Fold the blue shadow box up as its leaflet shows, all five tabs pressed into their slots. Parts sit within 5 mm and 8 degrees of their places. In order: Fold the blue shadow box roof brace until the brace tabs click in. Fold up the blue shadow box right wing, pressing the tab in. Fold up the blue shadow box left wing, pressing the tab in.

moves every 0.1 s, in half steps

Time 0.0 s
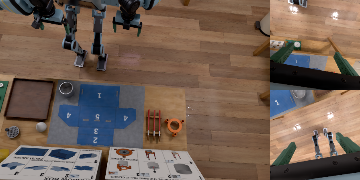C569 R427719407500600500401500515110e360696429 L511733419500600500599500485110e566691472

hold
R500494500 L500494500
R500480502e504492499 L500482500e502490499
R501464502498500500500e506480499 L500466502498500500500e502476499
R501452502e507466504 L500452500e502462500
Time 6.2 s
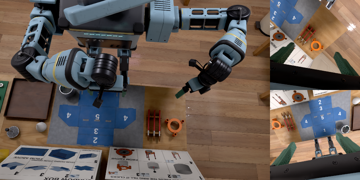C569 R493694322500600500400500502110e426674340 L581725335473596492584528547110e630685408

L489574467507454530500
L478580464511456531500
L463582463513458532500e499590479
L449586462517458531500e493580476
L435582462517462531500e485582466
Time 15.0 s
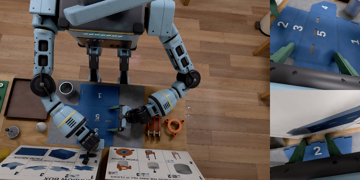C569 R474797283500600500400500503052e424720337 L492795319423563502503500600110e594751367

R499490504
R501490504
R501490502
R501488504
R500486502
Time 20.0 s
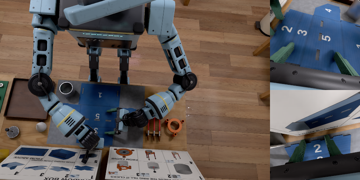C569 R474795284500600500400500505052e422719337 L489795315422563503504500600110e589752363

R500492500
R500496500
hold
hold
hold
R499502496500500500493
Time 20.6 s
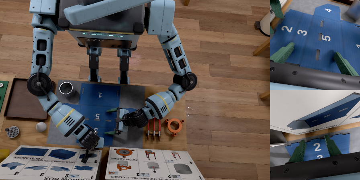C569 R474794284500600500400500504052e421719337 L489795315423563503504500600110e589752363

R499506494
R502510492500502500492
R501510494
R501510496
R500510498
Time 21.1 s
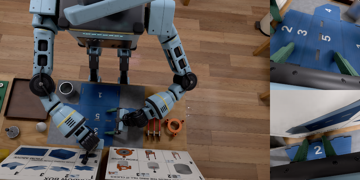C569 R474797283500600500400500505038e423720337 L489795315423563503504500600110e589752363

R502510500
R500508500
hold
R498502500
R500502502500500500493
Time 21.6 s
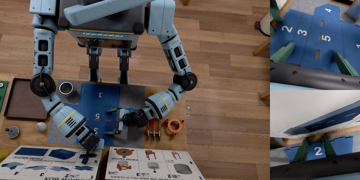C569 R474798283500600500400500505038e423721337 L489795315423563503504500600110e589752363

hold
R500502500
R500502500500500500493
hold
R502502500500500500493
hold
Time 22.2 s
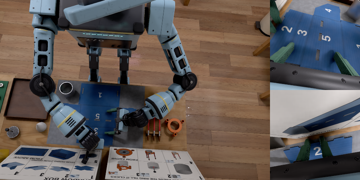C569 R473798283500600500400500505027e423721337 L489795315422563503504500600110e589752363

R502502500502500500493
R502502500502500500504
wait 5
R500500500
R500496500
R500494500
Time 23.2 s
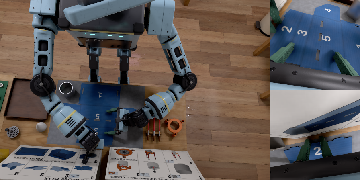C569 R473797283499600500400499505027e423720337 L489795315422563503504500600110e589752363

R502492500
R502492500
R501492502
R501490502
R501490502
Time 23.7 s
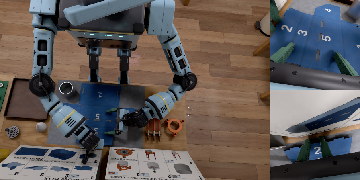C569 R473796283499600500400499505026e422719337 L489795315422563503504500600110e589752363

R501492502
hold
R501496502500500498504
hold
hold
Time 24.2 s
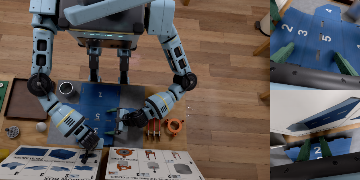C569 R473795283500600500400500505026e421719337 L489795315422563503504501600110e589752363

hold
hold
R501494502502500500505
R503490505
R503488507
R502486509
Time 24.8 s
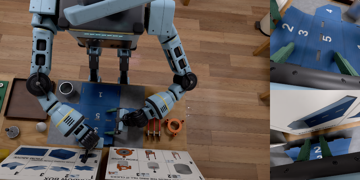C569 R473793284499600500400499506025e421718336 L489795315422563503504501600110e589752363

R504484511
R504484511
R505484514500500498505
R500486510500500500505
R500488510500500500505
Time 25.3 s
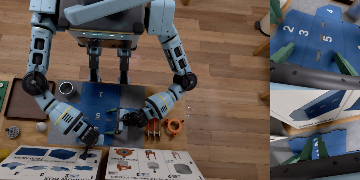C569 R474789287499600500400499505013e417715336 L489795315422563503504500600110e589752364

R502492509500500500505
R501496502500500500505
R500500500500500500505
R500502498500500500505
R500500498500500500505 L500500498500500500500
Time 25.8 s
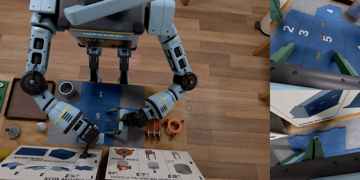C569 R474788288500600500400500505001e416715336 L489795315422563503504500600110e589752363

R500500500500500500505
R500500500500500500490
hold
hold
R494508490500502500538 L500496500
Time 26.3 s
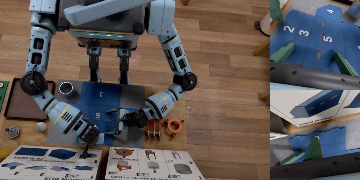C569 R474788288500600500400500505000e416715336 L489795315422563503504500600110e589752363

R490518481502504500500 L500490502
R492526482 L501488502
R499528485 L501488504
R500518492 L501492504
hold
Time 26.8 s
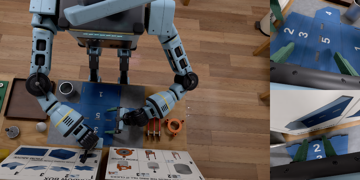C569 R472793284499600501400499507038e420718336 L489792316423563503504500600110e590751363

R500502500
hold
R502502500500500500514 L500502502
R502508500 L501508504500504498500
R500514500 L502514509500506498500
R500516500 L502514509500504498500
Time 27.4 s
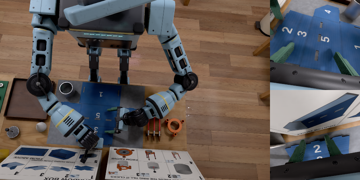C569 R473795284499600501400499507052e421719337 L489794317423564505506500600110e590751363

R499514498 L503512507
R500512500 L501508502
R500512500 L501508502
R500508500 L500510500
R498506500 L500514500
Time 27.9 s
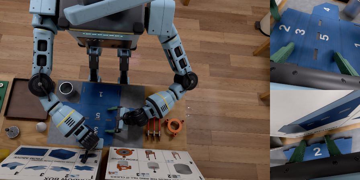C569 R473798284500600500400500507052e422721337 L489795318423564505507500600110e590752364

hold
hold
R500506502
R499506504
R498506508
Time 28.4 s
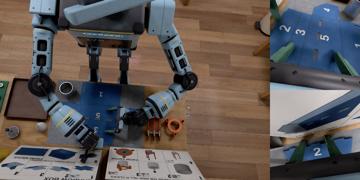C569 R473798284500600500400500507052e421721337 L489795317423563505507500600110e590752364

R500506510
R500506508
R500506510
hold
hold
hold
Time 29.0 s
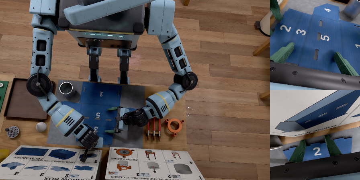C569 R472798285500600499400500508052e420720337 L489795317423563505507500600110e590752364

R500502508
R502500509
R502494509
R503488507
R504486507
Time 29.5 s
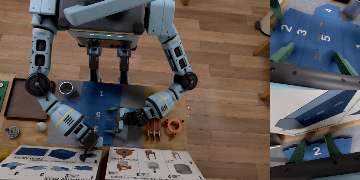C569 R472796286499600500400499508052e419720337 L489795317423563505507500600110e590752364

R504484507
R504484509502498499500
R504484511
R503484515
R505482515 L503514503
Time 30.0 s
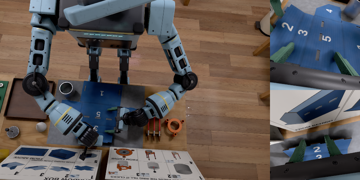C569 R472793287499600500400499508052e417717337 L489795317423563505507501600110e590752364

R504482517
R501484515
R501488513
R503490513
R503492515
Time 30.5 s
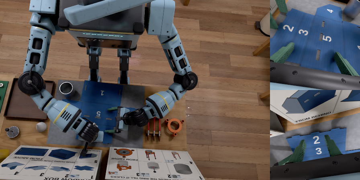C569 R473789292500600501400500507052e413715336 L489795318423563505507500600110e590752364

R501494513
R501498506
R501500502
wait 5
R500502498
hold
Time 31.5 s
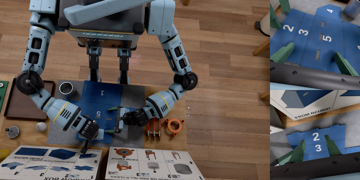C569 R473788294500600501400500507052e412714336 L489795318423563505507500600110e590752364

hold
hold
R495508485500504500500 L502508500
R490516473500508500500 L501502502
R491524467 L500498502
R495528470500502500500 L500494500
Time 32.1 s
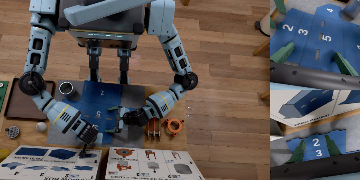C569 R472791289500600501401500511052e415716336 L489795318423564506507500600110e590752364

R498518483 L500494500
R499506494 L500496500
hold
hold
hold
hold
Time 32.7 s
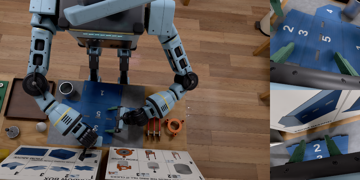C569 R472793286500600501401500511052e417718337 L489794318424564505507500600110e591751364

R501498496 L497500514500504500500
R502496490 L491500529500508500500
R507498489 L482498543
R509500490 L478498548500502500500
R508502492 L480502543
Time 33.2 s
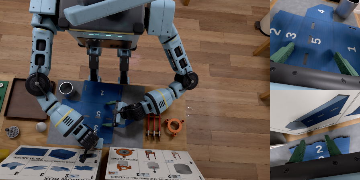C569 R473792284500600501401500511052e420718336 L486793327424564508511500599110e591752365

R508502494 L487508530
L492510515
R502502499 L499510504
L500510500
L500512500
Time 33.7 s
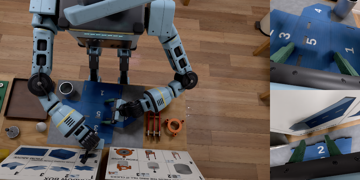C569 R474793283500600501401500511052e422718337 L484795330423564508511500599110e591753366

hold
hold
hold
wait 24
L500512500
L500512498500498498500
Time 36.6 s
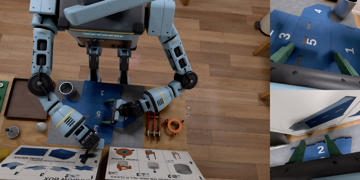C569 R474793284500600501401500511052e422718337 L484795330423563508511500599110e591754366

L499512496500496498500
L499512494501496496500
L499512494501496496500
L499512494500496498500
L499512496500496498500
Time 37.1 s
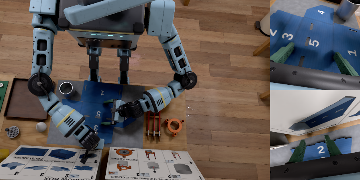C569 R474793284500600501401500511052e422718337 L483795328423563505507500600110e590754366

hold
L500512498501498496500
hold
hold
hold
R499508506 L503506503
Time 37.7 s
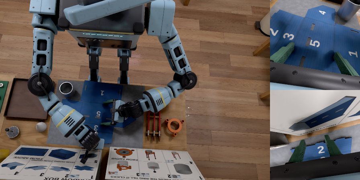C569 R474793284500600501401500511052e422718337 L483795327423564504506500600110e590754366

R499516512 L504500507
R499520512 L504496509
R500518510 L506494510
R501514506 L506498510
R501508504 L504500509
